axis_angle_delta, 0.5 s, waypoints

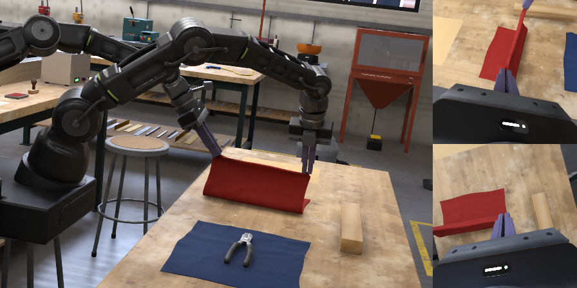R 390 -726 129, 37 -4 -93, -3 -100 3, 4. L 411 -467 130, 16 -59 -79, -98 -3 -18, 4. Camera -1219 -763 530, 96 18 -22, 20 -97 11

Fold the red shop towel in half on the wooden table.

right position: 6.0 -0.3 -4.5; rotation: -0.15 0.98 -0.13 8.6; gripper: 0.6
left position: 5.7 -0.2 -4.5; rotation: 0.20 -0.92 0.33 3.0; gripper: 0.6
